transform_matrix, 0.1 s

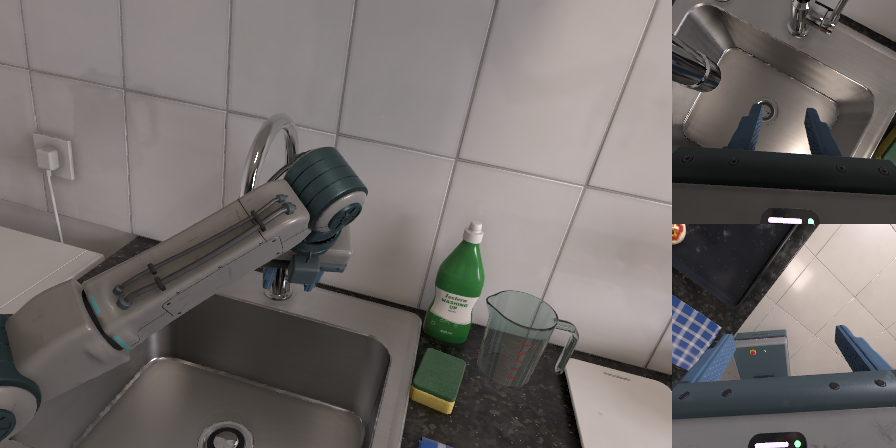R 726 -240 1083, 0 0 -100, 0 -100 0, 110. L 596 447 1026, 12 48 -87, 94 -34 -6, 46. Camera 311 -63 1411, 51 74 -45, 85 -50 14
right matrix: 1.000 0.000 0.000 0.726 0.000 -1.000 -0.001 -0.240 0.000 0.001 -1.000 1.083; gripper: 0.110
left matrix: 0.329 0.937 0.119 0.596 0.808 -0.344 0.478 0.447 0.488 -0.061 -0.870 1.026; gripper: 0.046

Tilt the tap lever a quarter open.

right matrix: 1.000 0.000 0.001 0.725 0.000 -1.000 -0.001 -0.240 0.001 0.001 -1.000 1.084
left matrix: 0.251 0.962 0.103 0.654 0.794 -0.266 0.547 0.480 0.554 -0.055 -0.830 1.016
